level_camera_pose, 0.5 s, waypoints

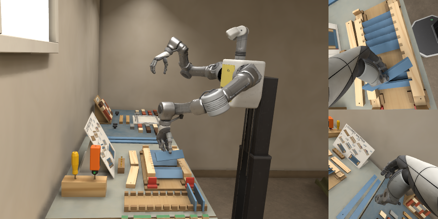R -26 109 2002, 0 100 0, -94 0 -34, 62, tips 12 12 134, 25 90 136, 6 89 136, -11 90 131. L 57 502 1450, 28 81 -51, 38 -58 -72, 3, tips 17 -40 135, 25 -60 136, 7 -60 135, -11 -46 60. Base. Camera 1475, 1 18 98, 100 -6 0
R493527750500600500406500466062t500500500i500500500m500500500r500500500 L514626612528581449538442428003t500500500i500500500m500500500r500500500 B500500500

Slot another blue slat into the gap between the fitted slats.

R493527751500600500406500466062 L511628628518572433513431429000t501487495i498507497m499506497
